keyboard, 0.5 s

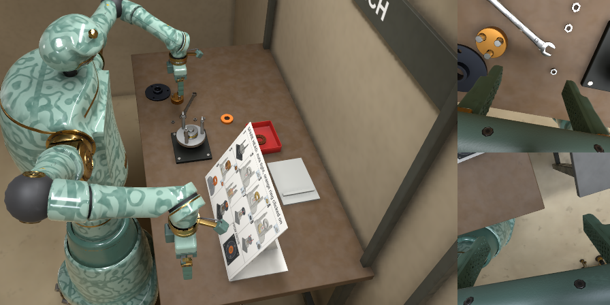R -59 971 543, 1 100 0, 13 0 -99, 110. L -144 1145 1383, -1 100 -1, 21 -1 -98, 71. Base. Camera 1290, 3 74 67, 100 -5 0

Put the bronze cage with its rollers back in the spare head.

L> a19 f56 w69
